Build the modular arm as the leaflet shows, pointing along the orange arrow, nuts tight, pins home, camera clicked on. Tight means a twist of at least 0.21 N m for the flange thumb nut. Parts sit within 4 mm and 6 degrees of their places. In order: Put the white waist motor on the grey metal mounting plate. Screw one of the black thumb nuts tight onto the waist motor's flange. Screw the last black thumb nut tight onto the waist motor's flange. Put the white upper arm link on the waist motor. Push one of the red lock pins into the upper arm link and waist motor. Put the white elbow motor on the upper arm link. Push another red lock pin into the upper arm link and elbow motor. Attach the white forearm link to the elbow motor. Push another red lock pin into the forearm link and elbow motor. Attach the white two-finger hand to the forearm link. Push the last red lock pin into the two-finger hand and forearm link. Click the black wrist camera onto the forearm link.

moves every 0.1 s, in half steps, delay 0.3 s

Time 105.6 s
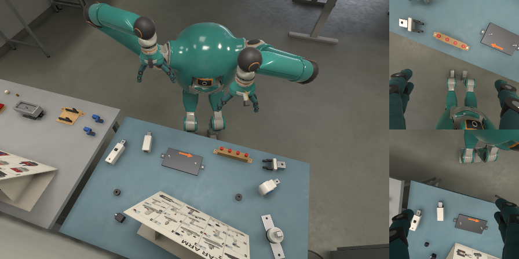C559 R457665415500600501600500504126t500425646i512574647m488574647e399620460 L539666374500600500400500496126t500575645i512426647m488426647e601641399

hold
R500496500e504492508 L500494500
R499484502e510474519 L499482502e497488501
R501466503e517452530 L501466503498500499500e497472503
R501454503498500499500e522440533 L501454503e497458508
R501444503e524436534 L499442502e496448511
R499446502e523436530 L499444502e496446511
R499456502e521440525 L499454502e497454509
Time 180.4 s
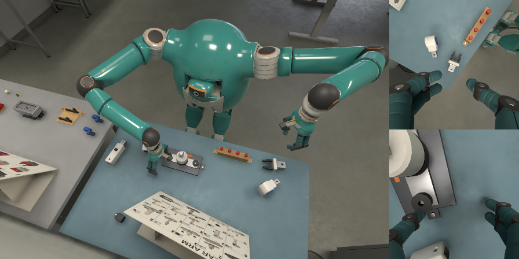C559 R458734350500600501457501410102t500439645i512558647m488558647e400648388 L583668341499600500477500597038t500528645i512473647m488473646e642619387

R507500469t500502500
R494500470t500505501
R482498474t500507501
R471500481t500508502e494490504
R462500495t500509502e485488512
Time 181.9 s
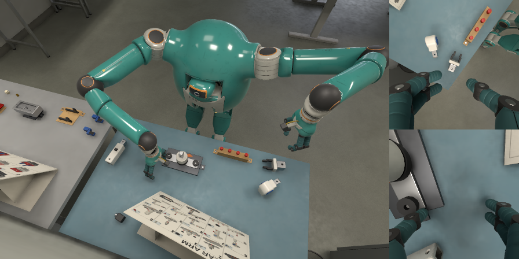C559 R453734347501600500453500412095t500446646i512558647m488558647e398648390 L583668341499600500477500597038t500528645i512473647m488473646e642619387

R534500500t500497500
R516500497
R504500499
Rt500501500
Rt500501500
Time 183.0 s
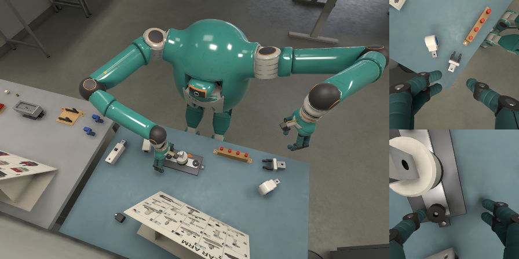C559 R463734352500600500456500410080t500451645i512549647m488548647e401649386 L583668341499600500477499597038t500528645i512473647m488473646e642619387

R510500519500484500500t500506500i500488500m500488500
R507500515502454501500t500508500i500488500m500489500
R503500510500432500500t500511500i500495500m500495500
R501500504500426500500t500512500i500494500m500496500
R500500500499424502500t500502499i500497499m500497499e504486495
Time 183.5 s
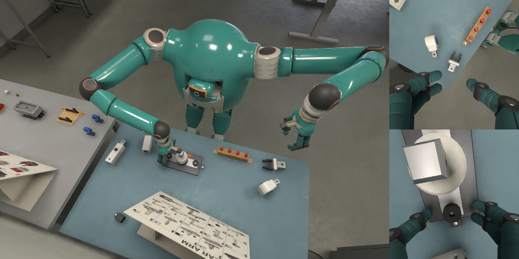C559 R466734358500600500470500405056t500459645i512533647m488531647e402648386 L583668341499600500477500597038t500528645i512473647m488473646e642619387

R501500498499424502500t500511497i500487497m500488497
R501500498500442500500t500502500i500499500m500499500
R500500500500472500500t500513498i500492498m500493499
R498500499500494500500t500500501i500504501m500505501
Rt500499501m500504501
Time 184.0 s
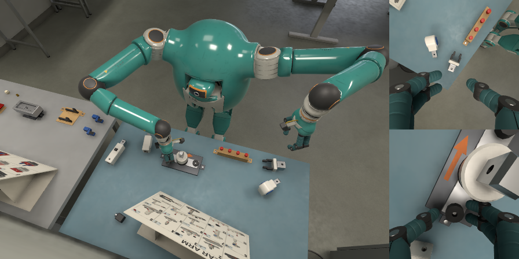C559 R466734358500600500535500406034t500472644i512523645m488522645e402646385 L584668341499600500477500597038t500528645i512473647m488473646e642619387

R500500500
Rt500503501i500496501m500496501
Ri500496500m500496500
Ri500495500m500495500
Rt500505500i500495500m500495500
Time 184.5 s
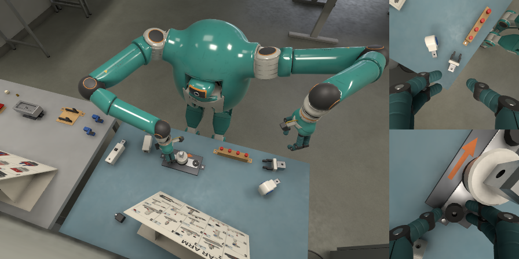C559 R465734358500600500537500407036t500473645i512526646m488526647e402646385 L583668341499600500477499597038t500528645i512473647m488473646e642619387

Rt500505500i500495500m500495500
Rt500505500i500495500m500495500
Rt500499500i500495500m500499500
Rt500506498i500496499m500495499
Rt500518493i500487495m500486495
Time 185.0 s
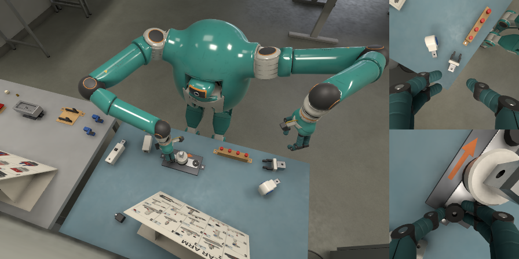C559 R466734358500600500537500407023t500478646i512518647m488519647e402646385 L583668341499600500477499597038t500528645i512473647m488473646e642619387

Rt500529486i500480491m500478491
R500500500500518500500t500532483i500477489m500476489
R500498500500552500500i500477489m500476489
R500498500500576500500t500530484e497504503
R500498500500584500500i500478490m500475489
R497498501500586500500i500480491m500473488
R494498500500588500500t500528485i500483492m500470487
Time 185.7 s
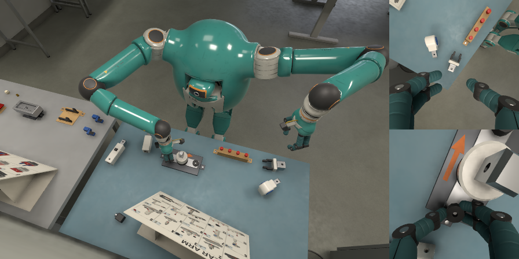C559 R466734358500600500506500400018t500482645i512515646m488519647e402647386 L584668341499600500477500597038t500528645i512473647m488473646e642619387

R491498501502568501500e497502503
R490498505502534501500t500526486i500489494m500467485
Ri500491496
hold
hold
